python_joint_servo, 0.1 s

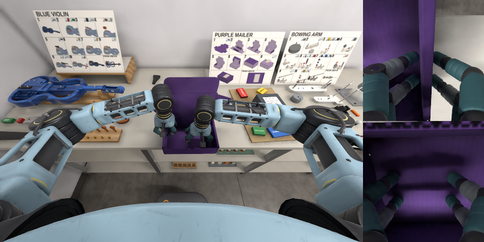R joints 72 35 -90 113 72 -86 -12, 386 -76 17, 0 0 -100, -1 100 0, 62, tips 19 -40 131, 19 39 130, -19 41 131, -19 -38 131. L joints 66 30 -79 106 69 -98 -17, 414 76 38, 0 5 -100, 0 100 5, 13, tips 19 16 130, 19 -13 130, -19 -13 130, -19 15 130. Torso joints 701. Base. Head 0 55. Camera 122 2 541, 57 0 -82, 0 -100 0
right.servo_j([1.249, 0.608, -1.564, 1.972, 1.256, -1.509, -0.205])
right.gripper.move(0.062)
right.move_thumb(0.019, -0.040, 0.131)
right.move_index(0.019, 0.039, 0.130)
right.move_middle(-0.019, 0.041, 0.131)
right.move_ring(-0.019, -0.038, 0.131)
left.servo_j([1.154, 0.516, -1.371, 1.847, 1.207, -1.702, -0.294])
left.gripper.move(0.013)
left.move_thumb(0.019, 0.016, 0.130)
left.move_index(0.019, -0.013, 0.130)
left.move_middle(-0.019, -0.013, 0.130)
left.move_ring(-0.019, 0.015, 0.130)
torso.move(0.701)
base.move(0.000, 0.000, 0.000)
head.move(0.001, 0.959)

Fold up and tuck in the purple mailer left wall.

right.servo_j([1.231, 0.615, -1.575, 1.958, 1.242, -1.483, -0.220])
right.gripper.move(0.073)
right.move_thumb(0.019, -0.045, 0.131)
right.move_index(0.019, 0.044, 0.131)
right.move_middle(-0.019, 0.044, 0.131)
right.move_ring(-0.019, -0.044, 0.131)
left.servo_j([1.156, 0.512, -1.371, 1.839, 1.209, -1.703, -0.299])
left.gripper.move(0.000)
left.move_thumb(0.019, 0.003, 0.125)
left.move_index(0.019, 0.006, 0.122)
left.move_middle(-0.019, 0.005, 0.122)
left.move_ring(-0.019, -0.004, 0.122)
torso.move(0.700)
